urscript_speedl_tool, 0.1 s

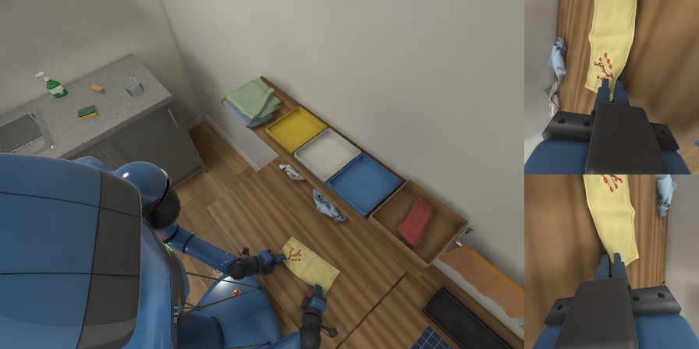R 120 1112 161, 25 64 72, 46 -74 50, 10. L -14 1112 284, 71 64 31, -45 74 -49, 12. Base. Camera 1138, -7 84 54, 100 9 0

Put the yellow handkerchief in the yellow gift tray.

speedl(in_tool([0.001, 0.003, -0.002, 0.00, 0.00, 0.00]), a=5) # right
rq_move(204) # right
speedl(in_tool([0.002, -0.007, -0.005, 0.00, 0.00, 0.00]), a=5) # left
rq_move(195) # left
set_base([0.000, 0.000, 0.00])
